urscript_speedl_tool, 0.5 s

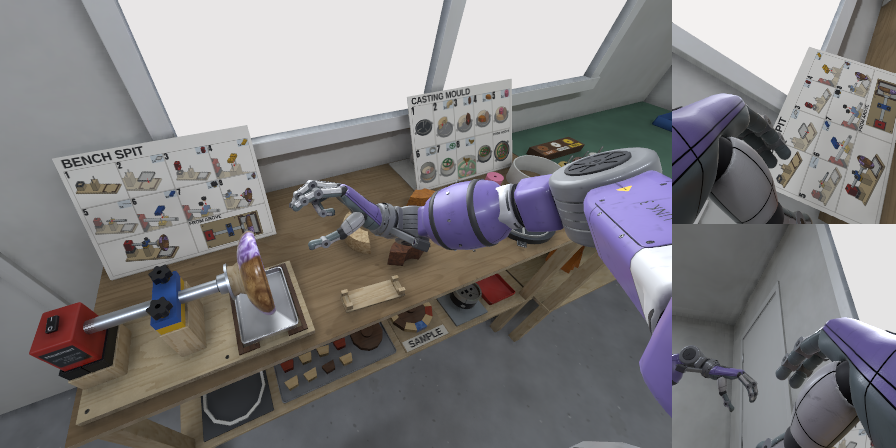R -49 337 332, -88 15 -45, -35 -85 39, 60, tips 15 9 125, 24 84 126, 7 84 126, -10 40 66. L -486 254 252, -23 91 35, -35 26 -90, 53, tips 15 -13 124, 21 -81 126, 4 -81 125, -12 -81 122. Base. Head -22 45. Camera 596, 0 71 70, 100 0 0

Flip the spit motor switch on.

speedl(in_tool([0.000, 0.000, 0.000, 0.00, 0.00, 0.00]), a=5) # right
rq_move(96) # right
set_thumb([0.000, 0.000, 0.000]) # right
set_index([0.000, 0.000, 0.000]) # right
set_middle([0.000, 0.000, 0.000]) # right
set_ring([0.000, 0.000, 0.000]) # right
speedl(in_tool([0.000, 0.000, 0.000, 0.00, 0.00, 0.00]), a=5) # left
rq_move(180) # left
set_thumb([0.069, -0.176, -0.104]) # left
set_index([0.009, -0.106, -0.047]) # left
set_middle([0.000, -0.138, -0.044]) # left
set_ring([-0.010, -0.120, -0.041]) # left
set_base([0.000, 0.000, 0.000])
set_head([0.00, 0.00])
